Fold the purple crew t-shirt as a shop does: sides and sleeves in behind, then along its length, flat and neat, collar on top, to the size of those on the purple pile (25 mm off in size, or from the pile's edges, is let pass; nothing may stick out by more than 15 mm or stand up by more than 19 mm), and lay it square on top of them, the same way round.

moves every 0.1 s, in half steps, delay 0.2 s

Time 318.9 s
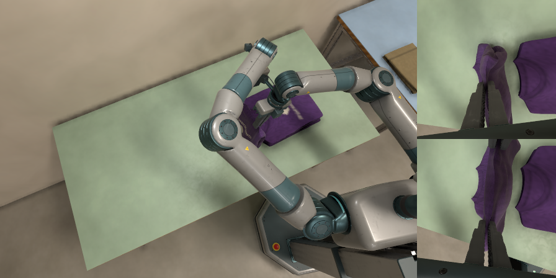C571 R539740348476596488587527542007e636696365 L522740380476596489586526544007e500668311

hold
hold
hold
hold
hold
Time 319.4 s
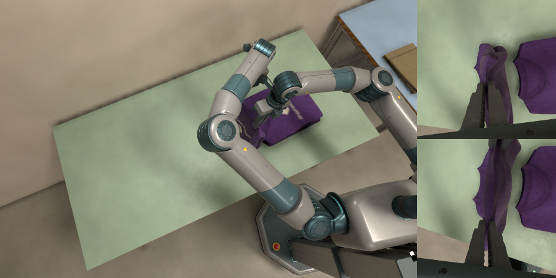C571 R538740347477596488587526542007e636695365 L521740380477597489586525544007e500668311

hold
hold
hold
hold
hold
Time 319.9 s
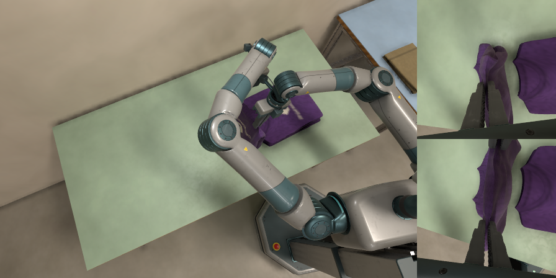C571 R538740347477596488587527542007e636696365 L521741380477597489586525544007e500668311

hold
hold
hold
hold
R513494502 L513494502
